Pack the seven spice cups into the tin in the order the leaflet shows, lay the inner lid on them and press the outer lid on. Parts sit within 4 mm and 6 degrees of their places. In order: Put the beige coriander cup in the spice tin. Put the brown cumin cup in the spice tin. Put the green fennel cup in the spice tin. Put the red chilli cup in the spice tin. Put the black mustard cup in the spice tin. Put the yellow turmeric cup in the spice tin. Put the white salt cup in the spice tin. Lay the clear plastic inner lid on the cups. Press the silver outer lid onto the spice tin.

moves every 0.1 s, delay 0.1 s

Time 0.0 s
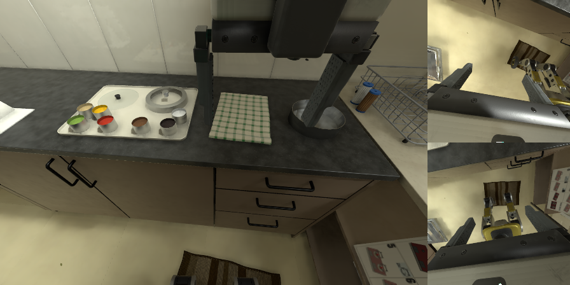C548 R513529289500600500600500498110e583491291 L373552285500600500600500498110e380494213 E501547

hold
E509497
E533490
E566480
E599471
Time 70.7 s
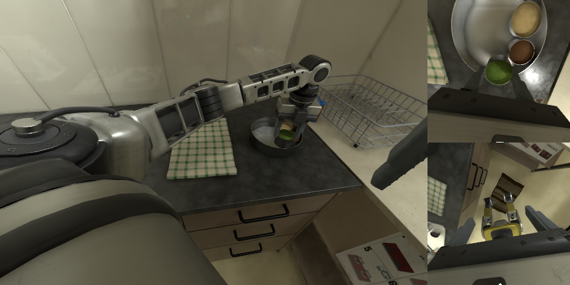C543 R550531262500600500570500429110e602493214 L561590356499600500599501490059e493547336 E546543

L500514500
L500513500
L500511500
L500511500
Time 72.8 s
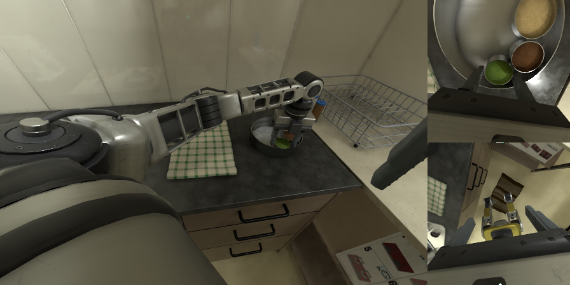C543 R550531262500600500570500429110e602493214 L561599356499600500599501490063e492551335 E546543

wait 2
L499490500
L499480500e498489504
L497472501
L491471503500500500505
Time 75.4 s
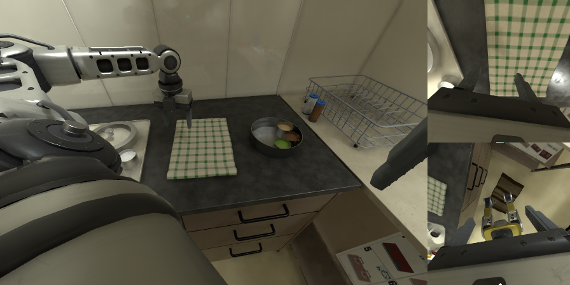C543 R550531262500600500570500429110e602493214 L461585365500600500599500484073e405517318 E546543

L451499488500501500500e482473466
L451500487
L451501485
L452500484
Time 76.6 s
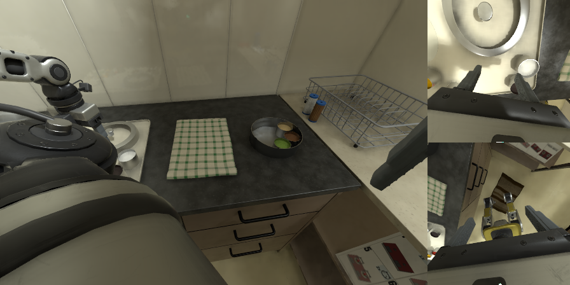C543 R550531262500600500570500429110e602493214 L402585342500600500598500481073e394499278 E546543

L464500477
L471500480e504492487
L476500482499500500500e515468506
L472500479e527450524
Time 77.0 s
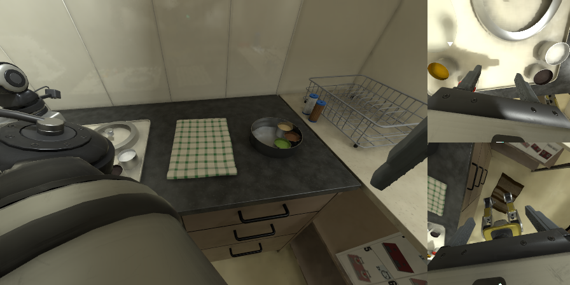C543 R550531262500600500570500429110e602493215 L386585332501600500598499480073e396494269 E546543

L464498474e528456526
L461498472501501501500e518476516
L465498473e508491506
L472499477500501500500e502498501
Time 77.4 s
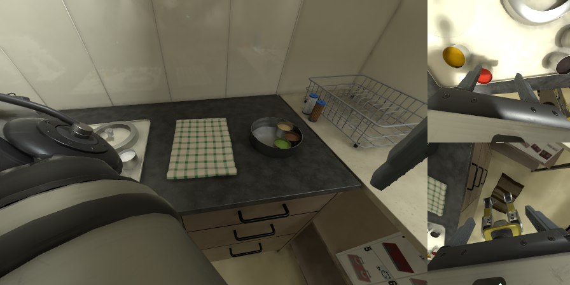C543 R550531262500600500570500429110e601493214 L373585322500600500598500480073e403483276 E546543

L479500481e499501499
L488501488e498501499
Le499501499
hold
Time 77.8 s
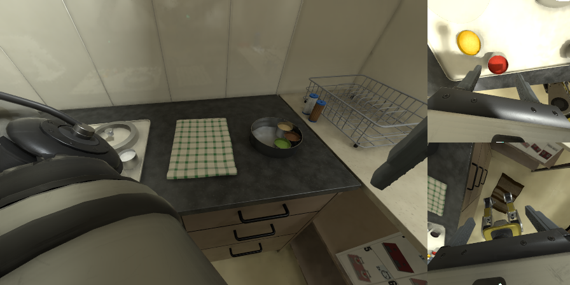C543 R550531262500600500570500429110e602493215 L363585314500600500598500479073e403483276 E546543

hold
L500499500
hold
hold
hold
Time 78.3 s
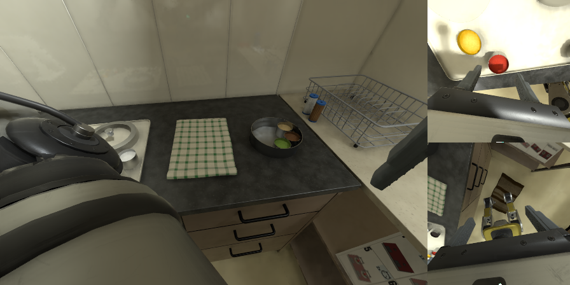C543 R550531262500600500570500429110e602493214 L363584314500600500598500479073e403483276 E546543

hold
L500501500
L500504500
L500508499
L500511498
L500514498
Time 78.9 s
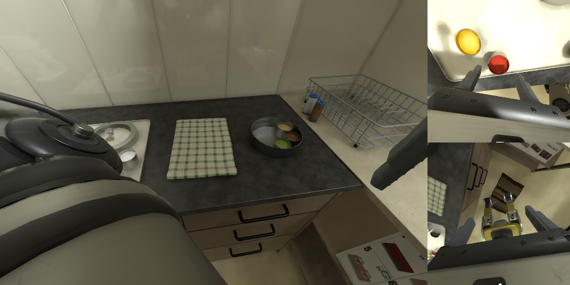C543 R550531262500600500570500429110e602493214 L363587313500600500598500479073e403484276 E546543

L500516499
L500517499
L500517499
L500515499
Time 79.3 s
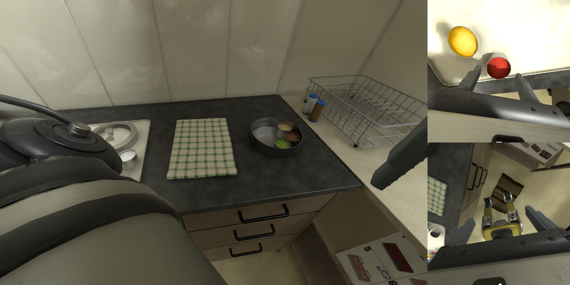C543 R550531262500600500570500429110e602493214 L363594313500600500598500479073e400487277 E546543

L500512499
L500509500
L500505500
hold
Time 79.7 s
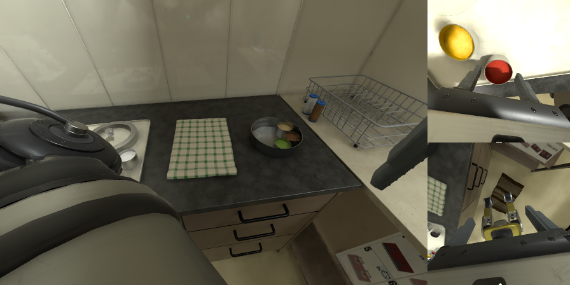C543 R550531262500600500570500429110e602493214 L363598312500600500598500479073e398490278 E546543

hold
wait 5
L500500500500500500497
L500500500500500500497
L500500500500500500497
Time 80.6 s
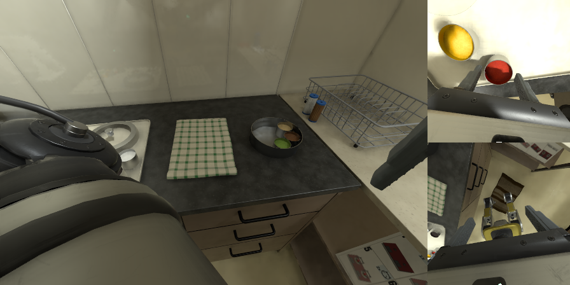C543 R550531262500600500570500429110e602493214 L363598312500600500598500479070e398490278 E546543

hold
L500500500500500500497
hold
L500500500500500500497
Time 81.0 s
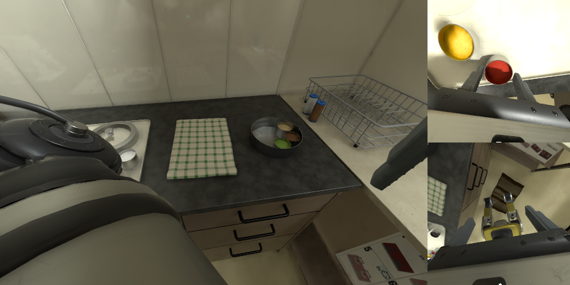C543 R550531262500600500570500429110e602493214 L363598312500600500598500479064e398490278 E546543

hold
L500500500500500500497
hold
L500500500500500500497
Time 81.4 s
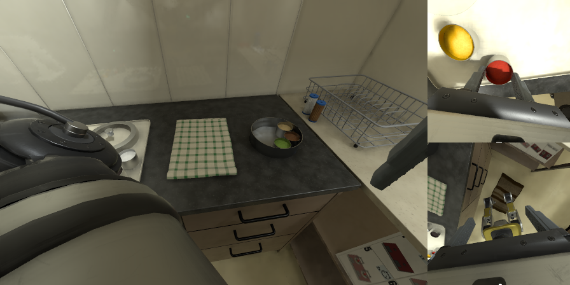C543 R550531262500600500570500429110e602493214 L363598312500600500598500479058e398490278 E546543

hold
L500500500500500500497
L500500500500500500497
L500500500500500500497
L500500500500500500497
L500500500500500500497
L500500500500500500497e501499503
R500495500e500496500 L500496500500500500497e501494503
R500487500e500487500 L500488500500501500497e500487502
R500480500e500480500 L500479500500501500497e500480500
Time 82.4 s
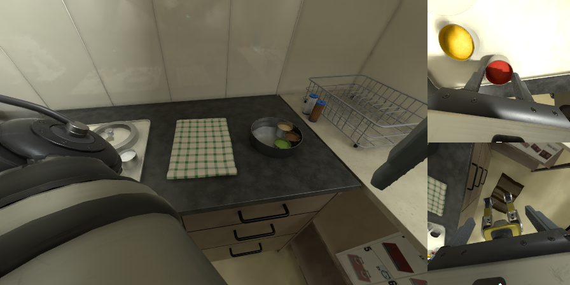C544 R550531262500600500570500429110e602492214 L363598312500600500598500479058e399489279 E546543

R500476500e499477500 L500475500500500500497e501477499
R500475500e499477500 L500475500500500500497e501477498
R500478500e500479500 L500478500500500500497e500478500
R500485500e501482500 L500485500500500500497e498482502
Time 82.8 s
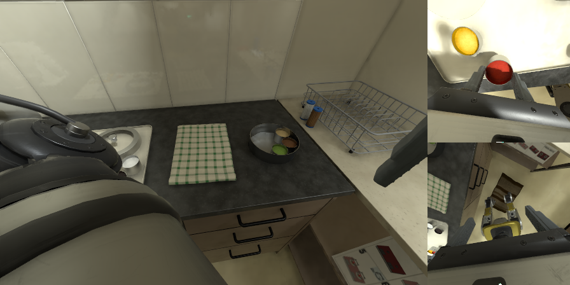C543 R550530262500600500570500429110e601492214 L363597312500600500598500478058e399489279 E546543

L500493500
L500499500
hold
hold
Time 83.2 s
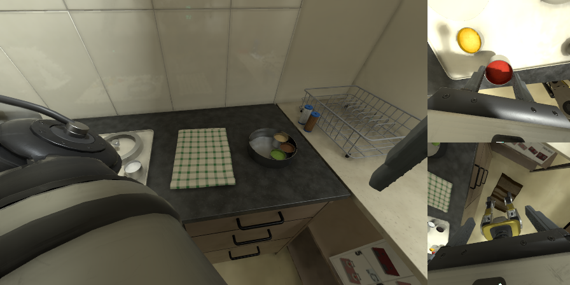C543 R550532262500600500570500429110e602493215 L363599312500600500598500478058e399490279 E546543

hold
hold
Le497504491
Le494508482
L500499500500500500497e492511479
